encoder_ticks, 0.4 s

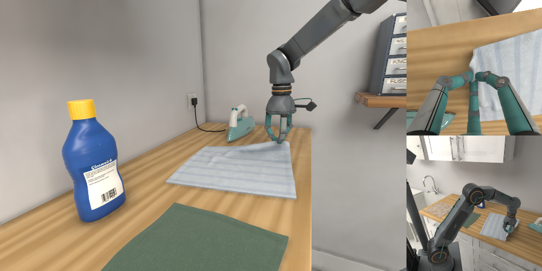R joints -9 32 88 -19 70 -107, 584 82 80, 0 0 -100, -12 99 0, 4, tips 0 -10 147, 8 6 146, -9 4 147. Torso joints 499. Camera 29 522 304, 92 -28 -28, -31 -95 -6
1946,2417,3053,1826,2841,831,4,0,-10,147,8,6,146,-9,4,147,499

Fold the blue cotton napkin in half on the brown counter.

1876,2331,3160,1835,2821,691,24,0,14,131,-20,-11,123,21,-12,123,499
